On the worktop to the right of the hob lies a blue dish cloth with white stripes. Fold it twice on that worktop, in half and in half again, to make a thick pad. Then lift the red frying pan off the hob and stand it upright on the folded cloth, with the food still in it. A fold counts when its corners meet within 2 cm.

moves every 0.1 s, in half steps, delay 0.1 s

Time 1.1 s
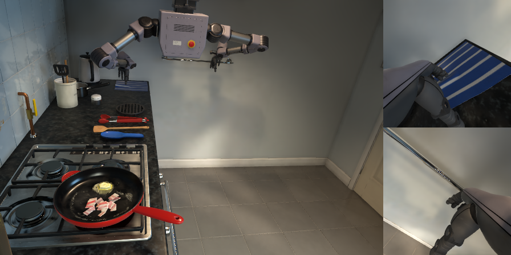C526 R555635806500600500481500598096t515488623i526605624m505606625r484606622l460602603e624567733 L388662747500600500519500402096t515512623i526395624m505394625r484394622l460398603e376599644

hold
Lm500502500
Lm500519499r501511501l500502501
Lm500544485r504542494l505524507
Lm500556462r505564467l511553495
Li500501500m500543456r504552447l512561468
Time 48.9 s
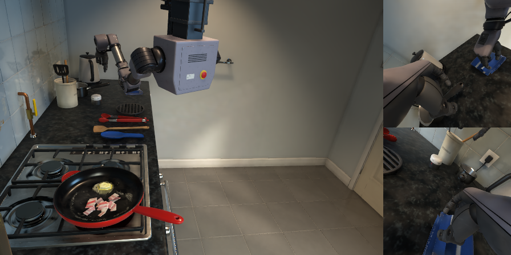C526 R405666726506600495409504459024t515520624i523574626m505544574r489540566l473538559e475627681 L367627689500600500528500404025t515481624i523426626m505457574r489460566l473462559e422628628

R508522498502486499500t500492500i500507500
R505526497500492500500
R502526499500496500500
R500520500
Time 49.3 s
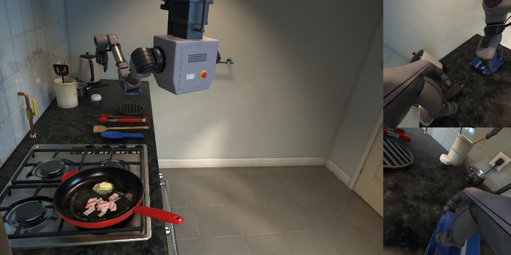C526 R407671725508600496413505450035t515512624i524580626m505544574r489540566l473538559e475626682 L367627689500600500528500404025t515481624i523426626m505457574r489460566l473462559e422628628

R500512500
hold
hold
hold
R500504500
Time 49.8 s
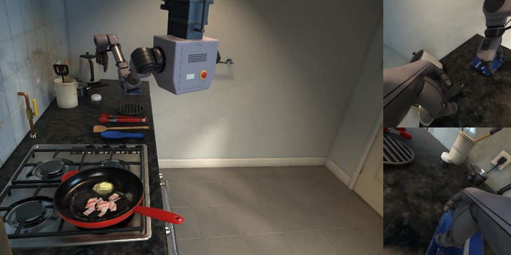C526 R407673725508600496414505450036t515512624i524581626m505544574r489540566l473538559e475626682 L367627689500600500528500404025t515481624i523426626m505457574r489460566l473462559e422628628

R498508501498500501500
R499508503
R499508503499500503500
hold
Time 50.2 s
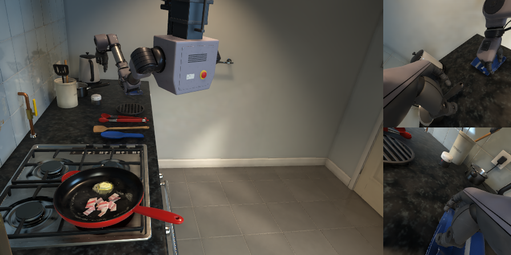C526 R406675726507600496414504450036t515512624i524581626m505544574r489540566l473538559e475626683 L367627689500600500528500404025t515481624i523426626m505457574r489460566l473462559e422628628

hold
hold
hold
R500502500
R500506500
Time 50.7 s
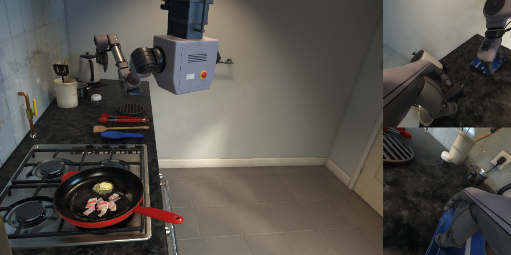C526 R406675726506600496413503450036t515512624i524581626m505544574r489540566l473538559e475626683 L367627689500600500528500404025t515481624i523426626m505457574r489460566l473462559e422628628

R500510500
R502510499
R503510501
hold
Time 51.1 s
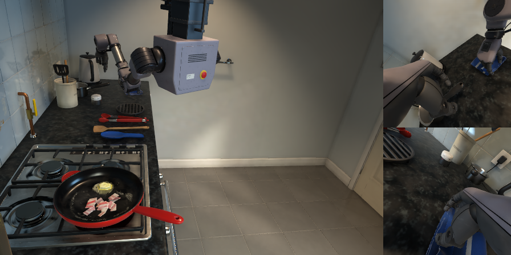C526 R406676726506600496413503450036t515511624i524581626m505544574r489540566l473538559e475626683 L367627689500600500528500404025t515481624i523426626m505457574r489460566l473462559e422628628

Rt499498500i500503500
R506508499i500503500
R507508501t499497500i500504500
R508508502t499494500i500506500
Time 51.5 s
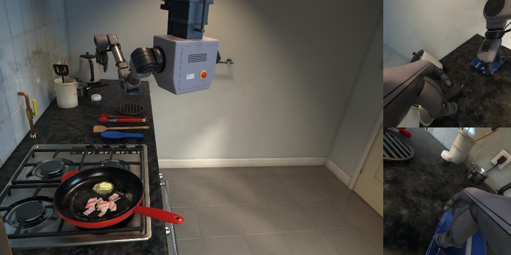C526 R406676726506600496413503450037t515511624i524582626m505544574r489540566l473538559e476626683 L367627689500600500528500404025t515481624i523426626m505457574r489460566l473462559e422628628

R508508502
R508506502t500492500i501507500
R507506501t500493500
Ri500505500
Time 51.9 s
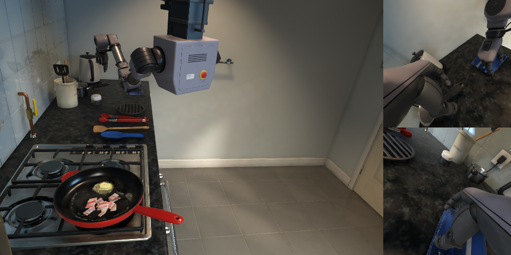C526 R407676727506600496413503450044t514506624i524587626m505544574r489540566l473538559e476626684 L367627689500600500528500404025t515481624i523426626m505457574r489460566l473462559e422628628

R503508496i500504499
Rt501505500i500496500
Rt501514500i499488500m500500497r500500497l500500498
Rt501521500i498482500
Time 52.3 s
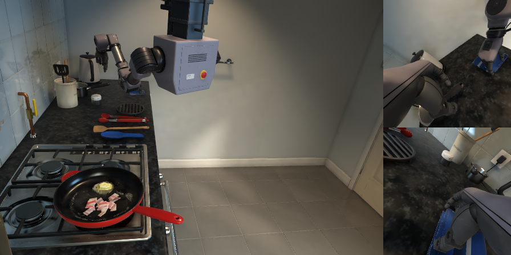C526 R408676727506600496413503450046t515504624i524587626m505544574r489540566l473538559e476627683 L367627689500600500528500404025t515481624i523426626m505457574r489460566l473462559e422628628

Ri499483499m500500497r500500497l500500497
Rt500494500i501508500m500500502r500500502l500500502
Rt500488499m500500503
Rt500485499i502514500
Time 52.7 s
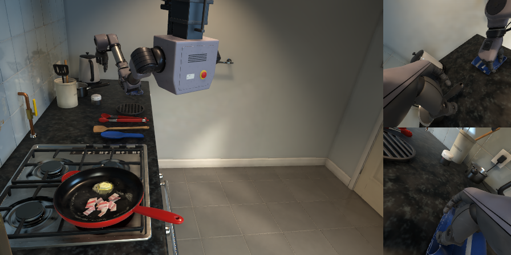C526 R408676727506600496413504450033t515514625i523580626m505544572r489540564l473538558e476627683 L367627689500600500528500404025t515481624i523426626m505457574r489460566l473462559e422628628

Rt500488499i501506499
hold
hold
R502506499i500503500
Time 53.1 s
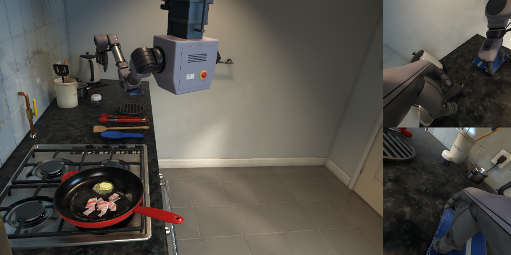C526 R408677727506600496413503450050t515500624i524587625m505544574r489540566l473538560e476627683 L367627689500600500528500404025t515481624i523426626m505457574r489460566l473462559e422628628

Rt499500500
R500500500t499501501
R502496499t499503501i500503501
R500492500t500504501i499496501
R498482501t501505500
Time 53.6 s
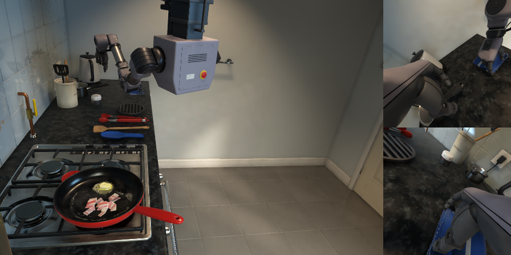C526 R408676727506600495413503450052t514500624i524590625m505544574r489540566l473538560e476627684 L367627689500600500528500404025t515481624i523426626m505457574r489460566l473462559e422628628

R496470505500502500500t501506500i500493500
R494464510500504500500t500508500i499493500
R492464514500506500500t500510500i499491500
R489470518501510502500t500510500i499490500
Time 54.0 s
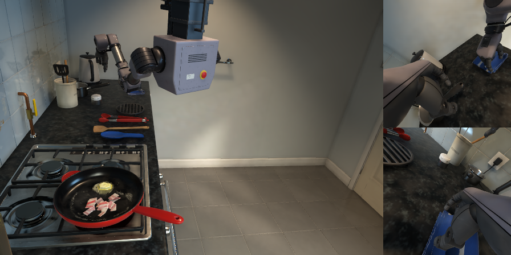C526 R407671728506600495413503451042t515507625i524583626m505544574r489540566l473538560e476625684 L367627689500600500528500404025t515481624i523426626m505457574r489460566l473462559e422628628

R487478518499514503500t500509500i499495500
R486488517499516503500t500508500i500495500
R486492517501516502500t500508500i500495500
R487494514502512503500t500500499i499492499l500500499
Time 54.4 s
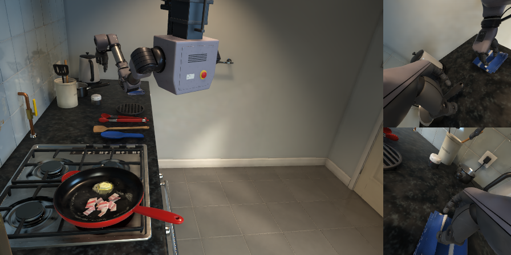C526 R404666731504600495409502460026t515518625i523574626m505544574r489540566l473538560e475623686 L367627689500600500528500404025t515481624i523426626m505457574r489460566l473462559e422628628

R491496509499508503500t500499500i500497500
R497498506t500501500
R499500503500502500500t500505500i500497499
Rt500503500i500501500l500500501
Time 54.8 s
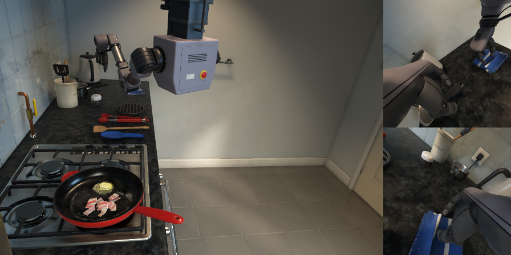C526 R403665734503600494406500466022t515520624i522569626m505544574r489540566l473538559e475621687 L367627689500600500528500404025t515481624i523426626m505457574r489460566l473462559e422628628

hold
R501502497
R504510495i500501500
R510518492
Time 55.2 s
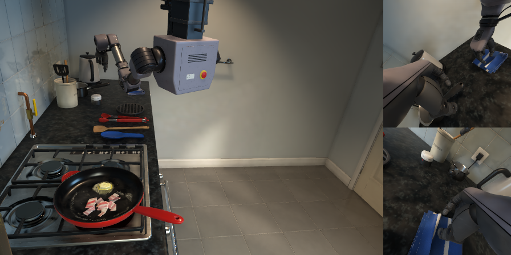C526 R403665734502600495406501466018t515523624i522569626m505544574r489540566l473538560e475622687 L367627689500600500528500404025t515481624i523426626m505457574r489460566l473462559e422628628

R510524490
R508522489
R506522490
R505520493
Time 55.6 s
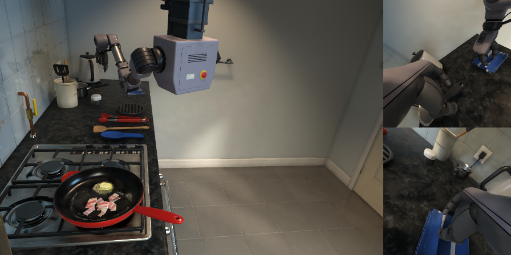C526 R404669732503600495406501466019t515523624i522570626m505544574r489540566l473538560e476626685 L367627689500600500528500404025t515481624i523426626m505457574r489460566l473462559e422628628

R505518493
R504514491
R502512492
R503510494
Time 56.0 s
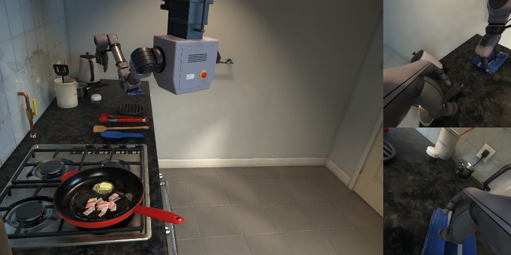C526 R405673730502600495406501466019t515523624i522570626m505544574r489540566l473538560e478629682 L367627689500600500528500404025t515481624i523426626m505457574r489460566l473462559e422628628

hold
R502498499
R500488500
R500476500
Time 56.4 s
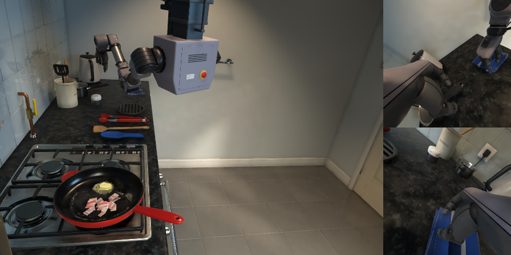C526 R406674729502600495406501466019t515523624i522570626m505544574r489540566l473538560e478630682 L367627689500600500528500404025t515481624i523426626m505457574r489460566l473462559e422628628

R502462503
R506454510
R508450518
R509450525
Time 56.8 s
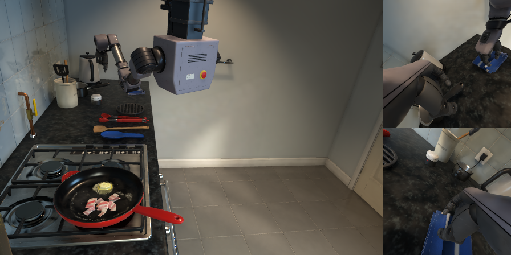C526 R406667730502600495406500466019t515523624i522570626m505544574r489540566l473538560e478629683 L367627689500600500528500404025t515481624i523426626m505457574r489460566l473462559e422628628

R508456523
R506468519
hold
R502496503
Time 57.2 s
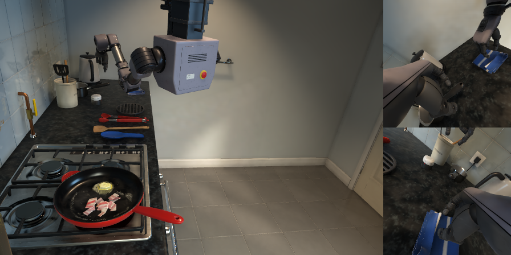C526 R408658735502600495406501466019t515523624i522570626m505544574r489540566l473538560e478625687 L367627689500600500528500404025t515481624i523426626m505457574r489460566l473462559e422628628

hold
R500500500
R497496499500502500500t500498500i500502500 L500498500t500502500i500499500
R496484500498510497500i500503500 L499492498503500501500t500503500i500497500
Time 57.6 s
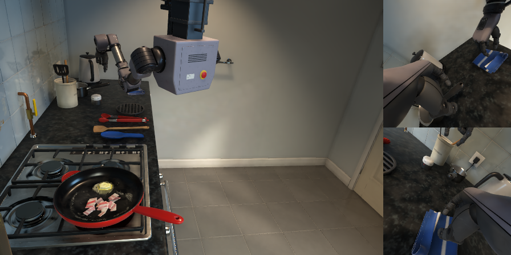C526 R408657735503600495406501466019t515523624i522570626m505544574r489540566l473538560e478625687 L367627689500600500528500404025t515481624i523426626m505457574r489460566l473462559e422628628

R494470501496518493500i500502500 L499486498504500503500t500501500i500499500
R490452503493528492500t500496500i500504500 L499480498505502504500t500504500i500496500
R489442501492536490500t500498500i500501500 L501474497506502503500t500502500i500499500
R487436501491540489500t500495500i500504500 L500470496508500502500t500505500i500495500
